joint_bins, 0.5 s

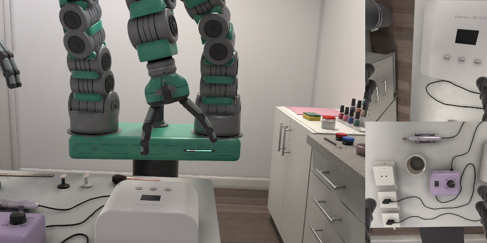R joints 18 7 -3 18 5 29 -103, 572 -351 328, 0 0 -100, 6 100 0, 126, tips 0 -75 146, 12 74 147, -12 74 147. L joints -13 9 -13 22 10 24 107, 551 51 203, 1 24 -97, -6 -97 -24, 126, tips 0 75 145, 12 -74 147, -12 -74 147. Camera 1324 8 397, -98 6 -19, 6 100 3

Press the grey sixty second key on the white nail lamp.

128 128 128 128 128 128 128 255 128 128 128 128 128 128 128 128 128 125 131 124 130 132 123 134 255 128 128 128 128 128 128 128 128 128
